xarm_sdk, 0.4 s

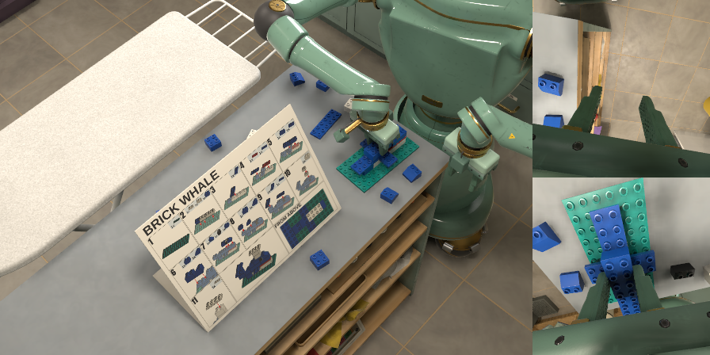R 439 -27 903, -17 5 -98, -28 -96 0, 30. L 436 185 916, 0 0 -100, 28 96 0, 48. Base. Camera 1298 337 2179, -42 -36 -83, -54 84 -8
right.set_servo_cartesian([439.5, -26.6, 903.0, 179.7, 10.3, -16.5])
right.set_gripper_position(235)
left.set_servo_cartesian([436.0, 185.3, 915.9, 179.9, -0.2, 163.5])
left.set_gripper_position(374)
base.move(0.0, 0.0, 0.0)

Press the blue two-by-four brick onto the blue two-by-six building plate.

right.set_servo_cartesian([438.0, -25.7, 902.4, 179.7, 10.3, -16.9])
right.set_gripper_position(160)
left.set_servo_cartesian([435.9, 185.2, 915.9, 179.9, -0.2, 163.5])
base.move(0.0, -0.1, 0.0)
